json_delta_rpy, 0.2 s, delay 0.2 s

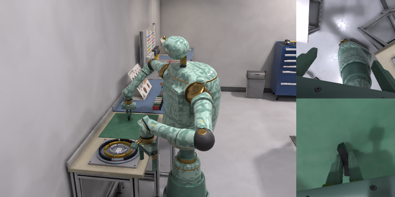R 262 -561 896, 1 -1 -100, 92 -40 1, 12. L 337 296 1024, 0 0 -100, 27 -96 0, 110. Base. Camera 623 1433 1804, -24 -91 -35, -96 26 -3

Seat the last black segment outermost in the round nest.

{"right": {"position": {"x": 12.4, "y": 36.8, "z": 6.6}, "rotation": {"roll": -0.2, "pitch": -0.3, "yaw": 7.6}, "grip": 0.00}}
